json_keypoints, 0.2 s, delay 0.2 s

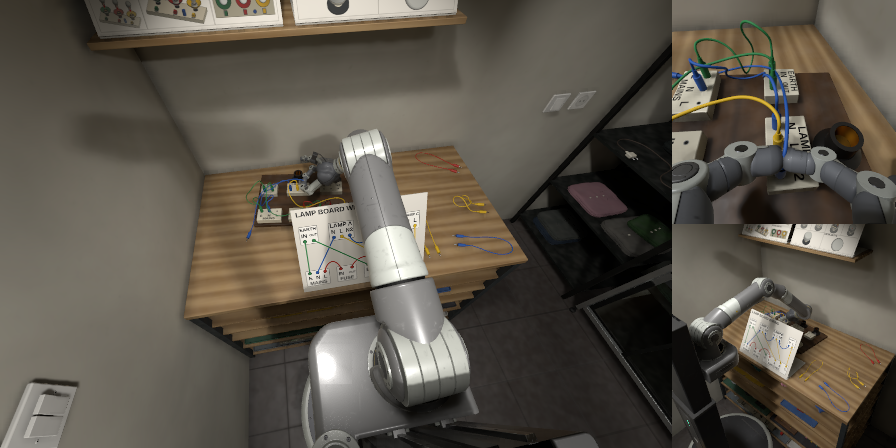R 787 157 77, 20 80 -57, 97 -24 1, 0, tips 0 -12 156, 30 116 164, 0 7 158, -30 115 165. Base. Head -9 55. Camera 7 144 877, 57 -9 -82, -16 -99 0
{"arm": {"points": [762.4, 61.8, 145.4, 777.1, 159.9, 77.1, 796.5, 155.0, 77.3], "thumb": [0.0, -11.9, 155.9], "index": [30.3, 115.5, 164.1], "middle": [0.0, 6.8, 157.6], "ring": [-30.3, 115.5, 164.5]}, "base": [0.0, 0.0, 0.000], "head": [-0.163, 0.961]}

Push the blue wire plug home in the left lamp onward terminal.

{"arm": {"points": [760.9, 61.0, 140.1, 773.0, 159.5, 71.5, 796.3, 153.7, 71.5], "thumb": [0.0, -16.9, 158.0], "index": [30.3, 123.6, 158.1], "middle": [0.0, 13.8, 159.7], "ring": [-30.3, 123.5, 157.5]}}
